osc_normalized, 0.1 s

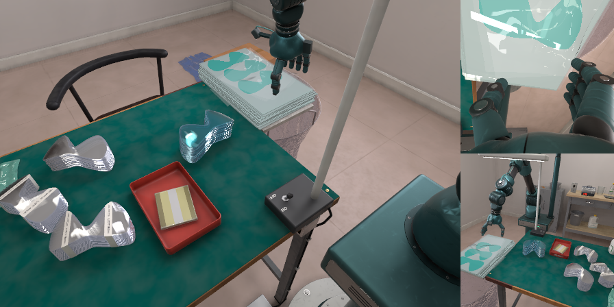R 581 -85 100, 4 -18 -98, 35 -92 18, 103, tips 0 -62 145, 35 60 147, 12 60 147, -12 60 147, -35 59 147. Camera 52 489 559, 57 -40 -72, -58 -82 -1

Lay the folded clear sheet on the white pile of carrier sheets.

[0.007, 0.006, -0.016, -0.014, -0.007, 0.041, -0.52, 0.000, 0.000, 0.000, 0.000, -0.010, 0.000, 0.000, -0.007, 0.000, 0.000, -0.009, 0.000, 0.000, -0.011, 0.000]
